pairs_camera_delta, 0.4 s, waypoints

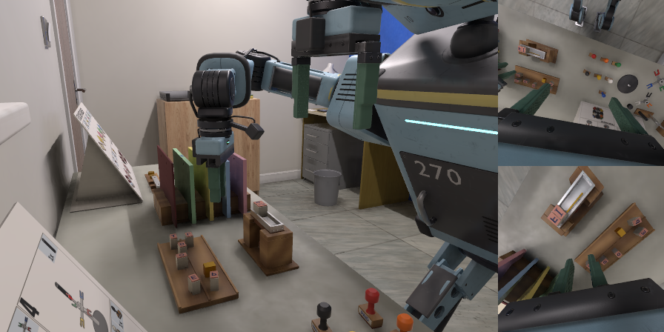R -64 56 709, 1 97 26, -19 26 -95, 27. L 104 -69 453, 1 97 26, 46 23 -86, 110. Base. Camera 365, -1 -97 -26

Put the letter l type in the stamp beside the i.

R: position x=-50 y=+37 z=+12 rotation rx=-0.2 ry=-27.5 rz=-7.3 grip=-1 | L: position x=+0 y=+0 z=+0
